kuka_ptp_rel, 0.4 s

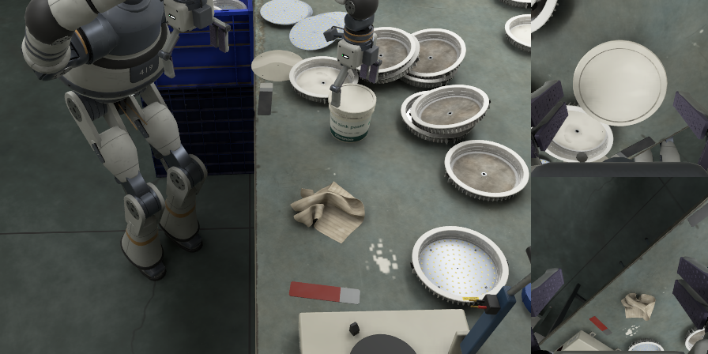R joints 162 18 83 75 130 108 -120, 398 -78 1040, 0 0 -100, 0 100 0, 120. L joints 154 13 23 53 -26 -80 13, 562 241 870, 0 0 -100, 5 -100 0, 119. Torso joints 346. Camera 1235 -724 1761, -50 50 -71, 72 70 -2

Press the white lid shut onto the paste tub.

L: PTP_REL {A1 0.46, A2 -0.22, A3 -0.02, A4 -0.88, A5 0.31, A6 -1.16, A7 0.23}
L: GRIP(38.7)
